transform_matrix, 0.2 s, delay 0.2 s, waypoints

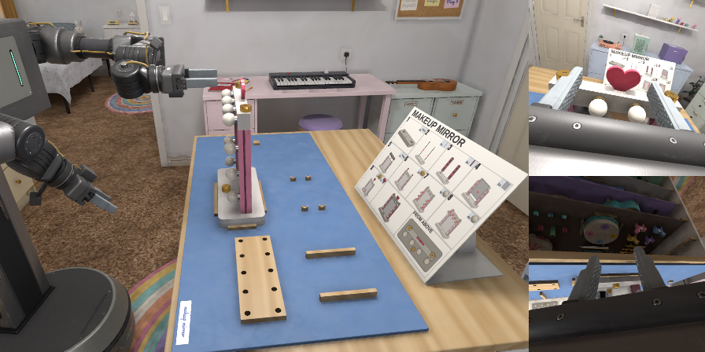R 448 -166 887, 43 40 -81, -67 74 1, 44. L 697 17 1167, 98 21 0, 21 -98 0, 85. Base. Camera 911 -888 1386, -8 87 -48, 100 9 0
right matrix: -0.601 -0.672 0.433 0.448 -0.538 0.740 0.403 -0.166 -0.591 0.009 -0.806 0.887; gripper: 0.044
left matrix: 0.002 0.207 0.978 0.697 -0.002 -0.978 0.207 0.017 1.000 -0.002 -0.002 1.167; gripper: 0.085
base: 0.000 0.000 0.000

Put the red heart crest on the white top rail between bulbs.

right matrix: -0.601 -0.667 0.440 0.448 -0.535 0.745 0.398 -0.166 -0.594 0.004 -0.805 0.887
left matrix: -0.005 0.207 0.978 0.653 -0.005 -0.978 0.207 0.042 1.000 -0.003 0.006 1.185
base: 0.000 0.000 -0.001
